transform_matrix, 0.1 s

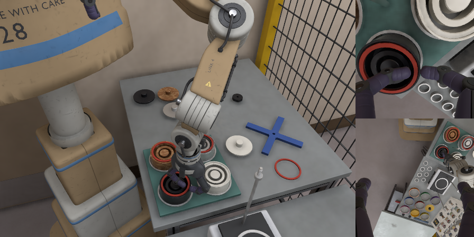R 282 -35 586, 0 0 -100, 0 100 0, 126, tips 0 -74 146, 0 74 147. L 339 177 55, -1 0 -100, 92 39 0, 12, tips 0 16 130, 0 -13 130. Base. Camera 660 -111 740, -57 45 -69, 63 78 -1
right matrix: -1.000 0.000 -0.002 0.282 0.000 1.000 -0.002 -0.035 0.002 -0.002 -1.000 0.586; gripper: 0.126; thumb: 0.000 -0.074 0.146; index: 0.000 0.074 0.147
left matrix: -0.393 0.919 -0.005 0.339 0.919 0.393 0.000 0.177 0.002 -0.005 -1.000 0.055; gripper: 0.012; thumb: 0.000 0.016 0.130; index: 0.000 -0.013 0.130
base: 0.000 0.000 0.000

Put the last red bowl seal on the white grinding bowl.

right matrix: -1.000 0.000 -0.001 0.282 0.000 1.000 -0.001 -0.035 0.001 -0.001 -1.000 0.586
left gripper: 0.018; thumb: 0.000 0.017 0.130; index: 0.000 -0.017 0.130
